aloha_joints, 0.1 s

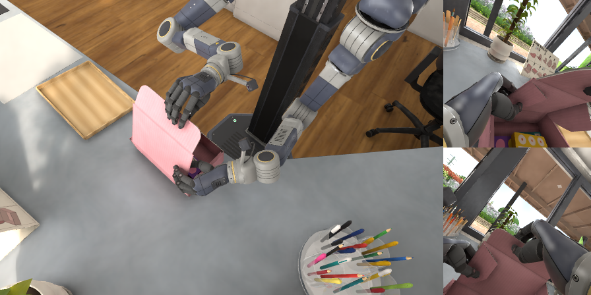R joints 25 45 -85 112 -35 -72 70, 539 -1 1014, 79 10 -61, 61 6 79, 0, tips 18 46 121, 25 58 126, 5 56 127, -13 56 122, -26 59 109. L joints -17 21 25 83 54 -57 13, 591 39 891, 14 -93 -34, -99 -15 -1, 3, tips 12 -36 122, 19 -52 124, 4 -56 124, -13 -61 121, -27 -66 109. Torso joints 531. Base. Camera 807 282 1554, -45 -26 -86, -65 75 11
[-0.296, 0.360, 0.430, 1.452, 0.946, -0.997, 0.228, 0.03, 0.012, -0.036, 0.122, 0.019, -0.052, 0.124, 0.004, -0.056, 0.124, -0.013, -0.061, 0.121, -0.027, -0.066, 0.109, 0.444, 0.787, -1.476, 1.958, -0.605, -1.255, 1.224, 0.00, 0.018, 0.046, 0.121, 0.025, 0.058, 0.126, 0.005, 0.056, 0.127, -0.013, 0.056, 0.122, -0.026, 0.059, 0.109, 0.531, 0.000, 0.000, 0.000]

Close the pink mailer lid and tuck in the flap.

[-0.298, 0.360, 0.428, 1.457, 0.937, -0.999, 0.244, 0.00, 0.020, -0.054, 0.115, 0.020, -0.040, 0.118, 0.005, -0.045, 0.118, -0.012, -0.058, 0.120, -0.028, -0.065, 0.109, 0.472, 0.752, -1.534, 1.913, -0.722, -1.204, 1.294, 0.00, 0.019, 0.068, 0.109, 0.020, 0.038, 0.118, 0.005, 0.044, 0.121, -0.012, 0.050, 0.120, -0.026, 0.059, 0.109, 0.530, 0.000, 0.000, 0.000]
